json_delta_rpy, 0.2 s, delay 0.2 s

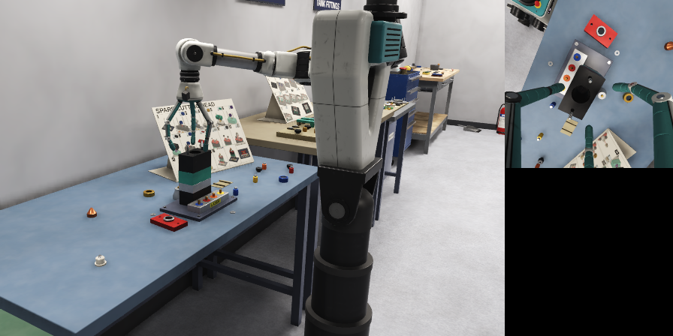R 612 -286 199, 0 0 -100, 100 -2 0, 100, tips 0 -57 199, 48 28 199, -48 28 199. Base. Camera -237 823 548, 47 -84 -29, -87 -49 3

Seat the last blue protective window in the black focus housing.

{"arm": {"position": {"x": -11.4, "y": -29.5, "z": 8.7}, "grip": 0.41, "thumb": {"thumb_x": 0.0, "thumb_y": 6.3, "thumb_z": 0.0}, "index": {"index_x": -5.9, "index_y": -3.7, "index_z": 0.0}, "middle": {"middle_x": 4.9, "middle_y": -2.8, "middle_z": 0.0}}}
